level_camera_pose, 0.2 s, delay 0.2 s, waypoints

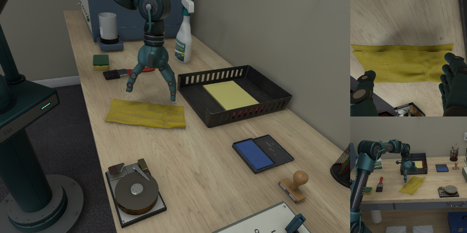R -40 405 640, 0 99 -14, 100 -1 -5, 126, tips 0 -74 144, 35 71 147, 12 71 147, -12 71 147, -35 71 147. Camera 483, 5 62 78, 100 -9 0
R490601410500599486600499495126t500500500i500500500m500500500r500500500l500500500

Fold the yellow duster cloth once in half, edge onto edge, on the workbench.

R484603410501599483599497487104t500512500i500488500m500488500r500487500l500488500
